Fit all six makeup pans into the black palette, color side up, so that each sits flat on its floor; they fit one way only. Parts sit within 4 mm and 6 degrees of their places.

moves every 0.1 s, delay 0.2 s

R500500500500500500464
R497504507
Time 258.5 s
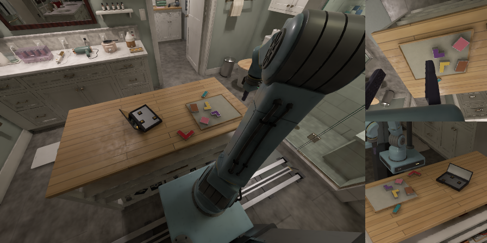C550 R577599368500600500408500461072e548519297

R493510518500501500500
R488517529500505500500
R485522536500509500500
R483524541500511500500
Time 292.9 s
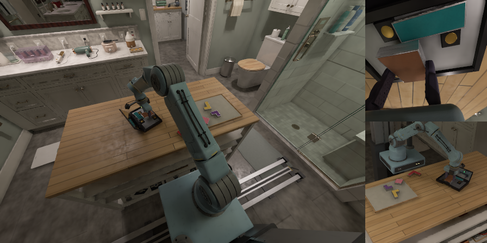C550 R437649394501600500433500574052e488557344

R502492501508500491500
R502496500507500492500
R501500500505500493500
R501503500503500496500
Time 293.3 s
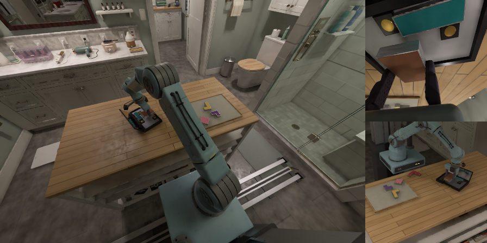C550 R438646394511599510433500574052e483555339

R500503500
hold
R500501500500500499500
hold
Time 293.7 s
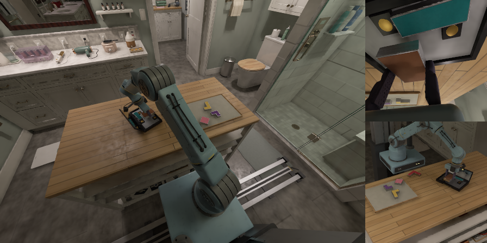C550 R438646394517597515433500574052e480555337

R500500500500500500500
hold
R499501499
R499503499
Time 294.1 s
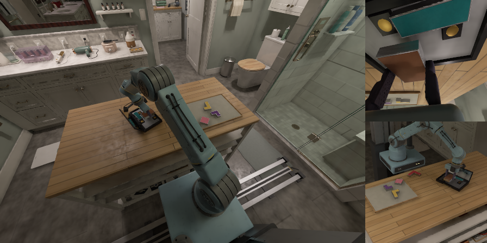C550 R439646394518597515433501574052e479556337

R499505500
R500506500
R499507500
R498507500
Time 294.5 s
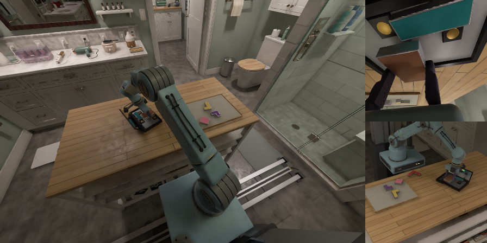C550 R438648394517597515433501574052e479556337

R498507500
R499506500
R500505500
R501504500
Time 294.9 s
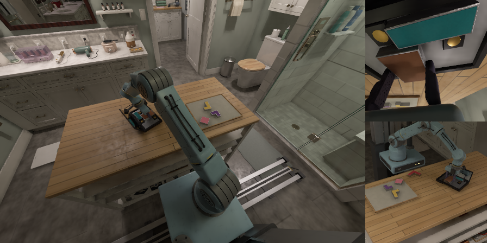C550 R438651394518597515433501574052e478558338

R501502500
hold
hold
R500501500501500500514
R500501500501500500505
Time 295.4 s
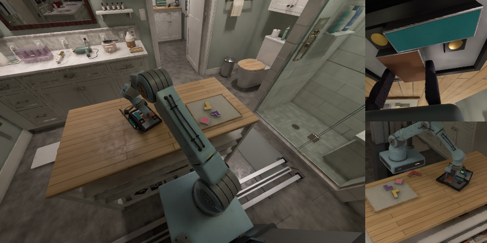C550 R438652394517597515433501574052e478559338

R501501500500500500500
hold
hold
hold
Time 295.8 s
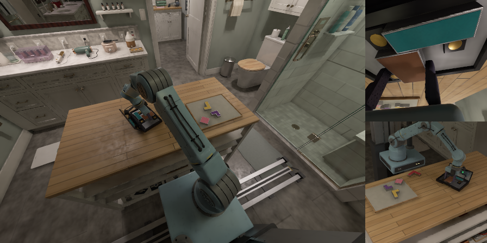C550 R437652394517597516433500574058e478559338

R500498500
R500494500
R505487500
R516480499
R532479496499498501500
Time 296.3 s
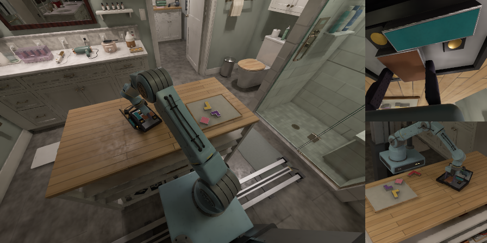C550 R438651394517597515433500574057e478558338

R546486493498496501500
R556494493497494501514e540473498
R556497492497492502500
R557499492496491503500
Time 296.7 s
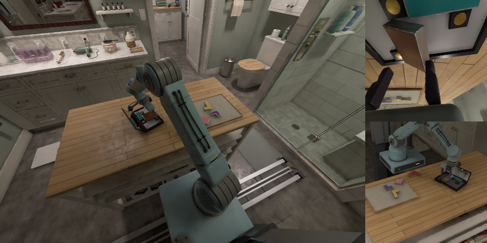C550 R449643393515598515431499572057e487548335

R557503491495491502500
R557508491495490502500
R553506492495490503500
R554502493495490503500
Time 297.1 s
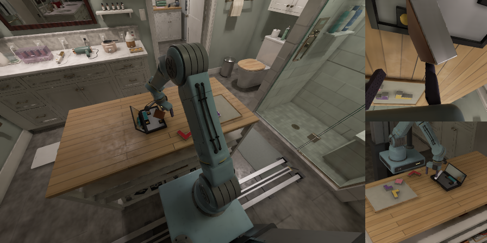C550 R473642390509599512422499563071e505539334

R554501493496490502500
R554502493496491502500
R554502492496491502500
R553503493496492502500e537497497
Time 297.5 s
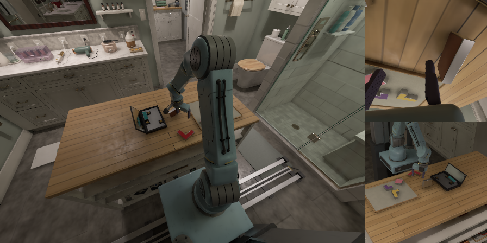C550 R496644387504600507413500550071e521534333

R549503493497494501500e534499498
R543505494497495500500
R533507496
R522507498499499500500
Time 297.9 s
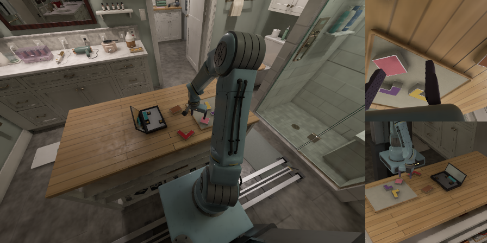C550 R519645384500600501408500539071e537533332

R511504499
R504502500
hold
hold
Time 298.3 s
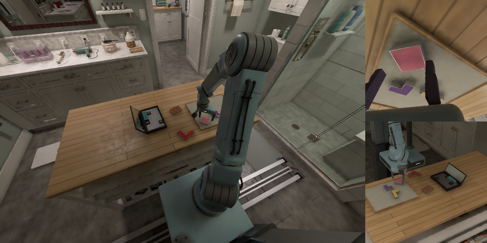C550 R530647383500600500407500536071e543534332

hold
R499505499
R499510499
R499512500
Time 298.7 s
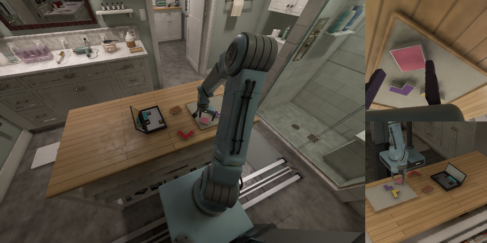C550 R530648383500600500407500537071e543534332

R500512500501500501500
R501509499
R502507499500500500487
hold
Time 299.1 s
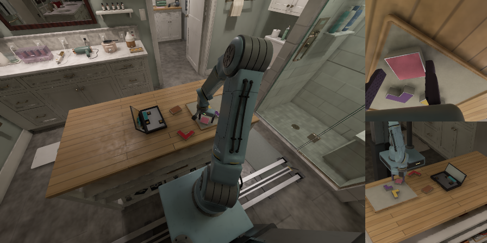C550 R530653383499600500407499537071e543536335

R501502500
hold
R501500499500500500460
R500500500500500500460
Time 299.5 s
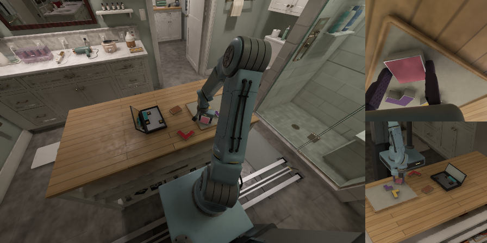C550 R530654382500600500407500536058e543537337

R500500500500500500460
R500500500500500500490
R500497500500500500490
R500492500500500500490
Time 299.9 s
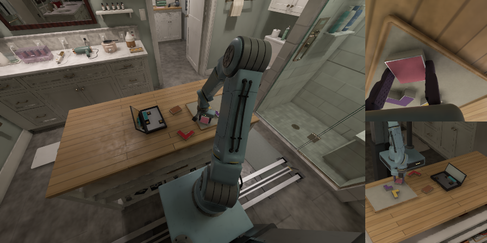C550 R530654382500600500407500536052e543537337

R500485500
R500478500
R499480500
R500490500
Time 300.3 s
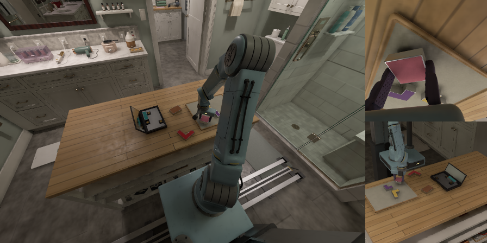C550 R530650382500600500407500536052e543535334

hold
hold
hold
R487499498500499500500
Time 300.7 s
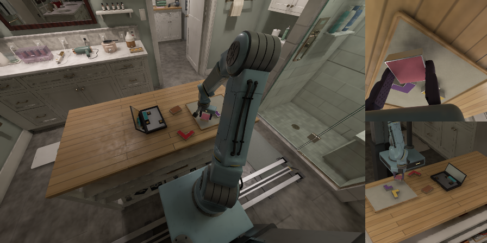C550 R530646382500600500407500536052e543533331

R474498495500497500500
R462498492500494500500
R456499491500490500500
R451498490500487500500
